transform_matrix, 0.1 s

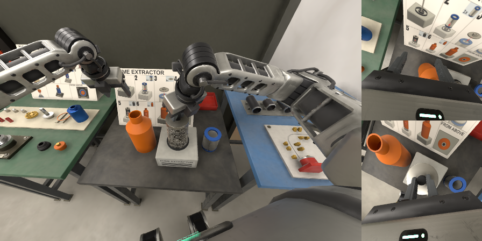R 401 -102 235, 36 12 -93, 32 -95 0, 23. L 584 94 246, 41 -10 -91, -23 -97 0, 72. Base. Head -17 47. Camera 116 -24 524, 66 -20 -73, -30 -95 0
right matrix: 0.876 0.324 0.358 0.401 0.301 -0.946 0.120 -0.102 0.378 0.003 -0.926 0.235; gripper: 0.023
left matrix: 0.882 -0.233 0.410 0.584 -0.211 -0.973 -0.098 0.094 0.421 -0.001 -0.907 0.246; gripper: 0.072
base: 0.000 0.000 0.000
head: -0.303 0.814

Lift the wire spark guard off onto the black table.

right matrix: 0.876 0.324 0.358 0.401 0.301 -0.946 0.120 -0.102 0.377 0.003 -0.926 0.246; gripper: 0.000
left matrix: 0.882 -0.233 0.410 0.584 -0.211 -0.973 -0.098 0.094 0.421 0.000 -0.907 0.246
